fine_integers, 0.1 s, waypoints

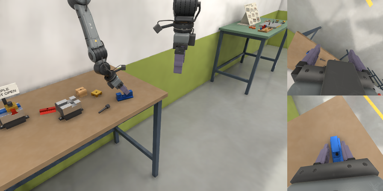R 322 -52 53, -34 48 -81, 81 58 1, 39. L 593 243 353, 0 0 -100, 100 -8 0, 94. Base. Camera 1291 230 644, -83 -15 -53, -17 99 -1
32164,-5212,5297,-11694,-22728,-3902,3880,59342,24349,35314,23125,21247,-3,9400,0,0,0

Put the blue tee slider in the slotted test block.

32186,-5225,5305,-11801,-22672,-3797,1318,59347,24347,35318,23124,21247,-2,9400,44,-54,2
